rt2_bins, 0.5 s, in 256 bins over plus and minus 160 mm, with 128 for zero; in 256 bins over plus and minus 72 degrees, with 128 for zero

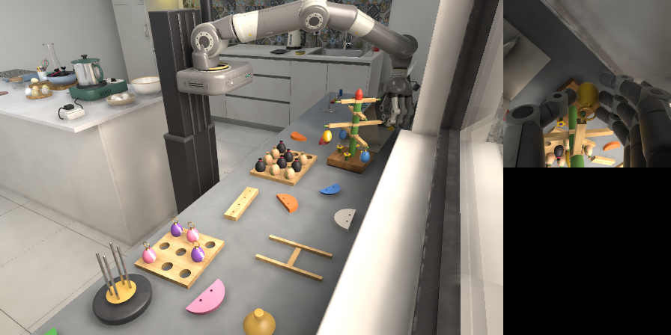R 716 298 979, 4 -22 -98, 65 -74 19, 32, tips 0 -28 175, 30 25 177, 0 27 178, -30 25 177. Base. Camera 840 -1044 1451, -45 76 -48, 87 49 -3

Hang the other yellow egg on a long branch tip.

0 122 121 113 125 135 127 226 128 128 128 128 128 128 128 128 128 128 128 128 128 128 128
